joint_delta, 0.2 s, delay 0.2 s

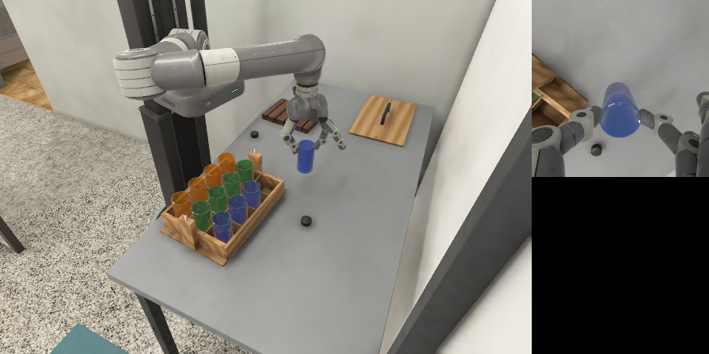R joints 60 78 96 120 -109 103 -24, 521 37 141, 5 6 -100, 60 80 7, 42, tips 0 -34 175, 30 104 172, 0 31 177, -30 100 174. Torso joints 781. Base. Camera 968 -676 741, -49 57 -66, 76 65 0

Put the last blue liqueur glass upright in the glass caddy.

R627474542520541524391485t500519494i500494503m500470490r500498501 B500500500
